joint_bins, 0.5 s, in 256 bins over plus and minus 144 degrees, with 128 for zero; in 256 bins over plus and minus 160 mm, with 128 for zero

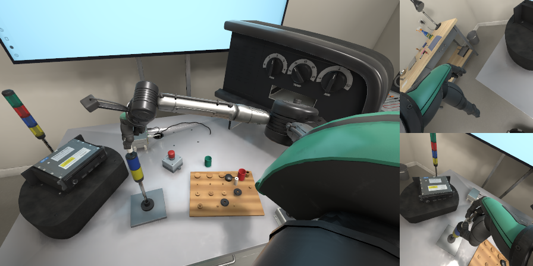R joints 58 54 -58 115 44 -76 79, 517 -162 1124, 9 29 -95, 95 -32 -1, 3, tips 18 33 106, 19 58 108, 6 45 65, -10 41 58, -21 41 53. L joints 7 14 -5 119 -9 -96 39, 449 280 1018, -1 0 -100, -82 -57 1, 96, tips 15 12 123, 21 -106 124, 4 -106 125, -13 -107 122, -28 -104 102. Torso joints 413. Base. Head -42 38. Camera 68 -58 1485, 58 -53 -62, -67 -74 0

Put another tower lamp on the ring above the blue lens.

127 128 127 128 127 130 129 2 128 128 128 128 128 128 128 128 128 128 128 128 128 128 127 128 128 128 128 128 128 128 255 128 128 128 128 128 128 128 128 128 128 128 128 128 128 128 129 128 128 128 128 128
